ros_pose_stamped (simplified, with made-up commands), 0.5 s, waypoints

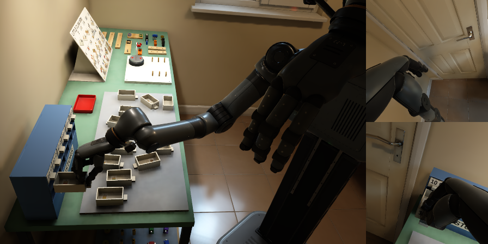R 722 -372 154, 36 17 -92, 78 -59 19, 0, tips 16 39 122, 24 52 125, 6 52 124, -14 43 56. L 603 60 581, 0 0 -100, -100 0 0, 96, tips 17 13 122, 29 -106 123, 6 -107 125, -18 -107 121. Camera 923 182 812, -57 -55 -61, -75 65 11
right_pose: {position: {x: 0.7221, y: -0.3723, z: 0.1543}, orientation: {x: 0.869, y: 0.451, z: 0.201, w: 0.007}}
right_gripper: {position: 0.0000}
right_thumb: {thumb_x: 0.0165, thumb_y: 0.0392, thumb_z: 0.1225}
right_index: {index_x: 0.0239, index_y: 0.0521, index_z: 0.1251}
right_middle: {middle_x: 0.0056, middle_y: 0.0519, middle_z: 0.1240}
right_ring: {ring_x: -0.0135, ring_y: 0.0425, ring_z: 0.0564}
left_pose: {position: {x: 0.6029, y: 0.0596, z: 0.5810}, orientation: {x: 0.707, y: -0.707, z: 0.000, w: 0.000}}
left_gripper: {position: 0.0960}
left_thumb: {thumb_x: 0.0169, thumb_y: 0.0127, thumb_z: 0.1220}
left_index: {index_x: 0.0291, index_y: -0.1060, index_z: 0.1235}
left_middle: {middle_x: 0.0056, middle_y: -0.1069, middle_z: 0.1246}
left_ring: {ring_x: -0.0180, ring_y: -0.1070, ring_z: 0.1210}

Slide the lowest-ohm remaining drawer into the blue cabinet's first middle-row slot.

right_pose: {position: {x: 0.7383, y: -0.3840, z: 0.1558}, orientation: {x: 0.871, y: 0.450, z: 0.199, w: 0.007}}
right_thumb: {thumb_x: 0.0234, thumb_y: 0.0712, thumb_z: 0.1054}
right_index: {index_x: 0.0219, index_y: 0.0301, index_z: 0.1141}
right_middle: {middle_x: 0.0056, middle_y: 0.0359, middle_z: 0.1146}
right_ring: {ring_x: -0.0135, ring_y: 0.0433, ring_z: 0.0564}
left_pose: {position: {x: 0.6031, y: 0.0597, z: 0.5809}, orientation: {x: 0.713, y: -0.701, z: 0.000, w: 0.000}}
